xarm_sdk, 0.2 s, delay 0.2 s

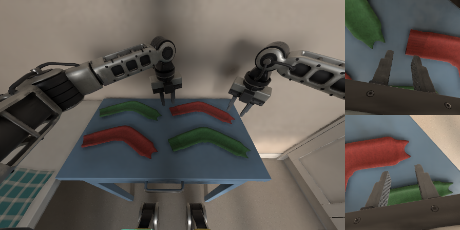R 447 -251 221, 3 4 -100, -56 -82 -5, 41. L 500 21 218, 1 -5 -100, 29 -96 5, 31. Base. Head 0 48. Camera 119 0 555, 67 0 -74, 1 -100 0
right.set_servo_cartesian([447.5, -251.3, 220.6, -177.1, 0.1, -34.4])
right.set_gripper_position(317)
left.set_servo_cartesian([500.4, 21.2, 217.9, 177.3, 0.2, 16.7])
left.set_gripper_position(239)
base.move(0.0, 0.0, 0.0)
head.move(0.3, 47.9)

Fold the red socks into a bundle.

right.set_servo_cartesian([467.5, -264.5, 179.0, -177.1, 0.1, -36.9])
left.set_servo_cartesian([518.9, 8.4, 178.8, 176.9, 0.0, 16.6])
head.move(0.4, 47.9)
